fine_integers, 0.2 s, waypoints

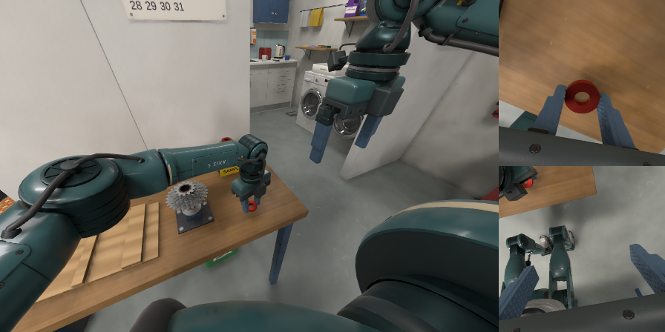R 279 -309 299, 0 0 -100, 0 -100 0, 110. L 416 -188 40, 0 0 -100, 26 -97 0, 38. Base. Camera 108 -37 467, 71 -33 -62, -42 -91 0
27928,-30920,29942,31415,-22,0,11000,41641,-18820,4028,-31121,-4080,57,3827,0,0,0

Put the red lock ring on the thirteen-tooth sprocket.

27918,-30921,29947,31413,-21,2,11000,41768,-18548,8328,-31046,-4623,58,2830,-14,14,0
